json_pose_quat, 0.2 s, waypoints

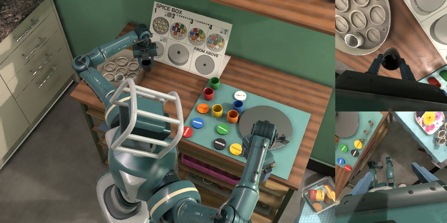R 351 -225 1132, 0 0 -100, 0 -100 0, 110. L 268 550 933, 0 0 -100, 94 -35 0, 47. Base. Camera -147 -690 2348, 22 54 -81, 90 -43 -4
{"right": {"position": [0.351, -0.225, 1.132], "rotation": [0.000, 1.000, -0.001, 0.000], "gripper": 0.110}, "left": {"position": [0.268, 0.550, 0.933], "rotation": [0.001, -0.821, -0.571, 0.000], "gripper": 0.047}, "base": [0.000, 0.000, 0.000]}

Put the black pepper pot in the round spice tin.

{"left": {"position": [0.233, 0.589, 0.934], "rotation": [0.001, -0.831, -0.557, 0.000], "gripper": 0.037}}
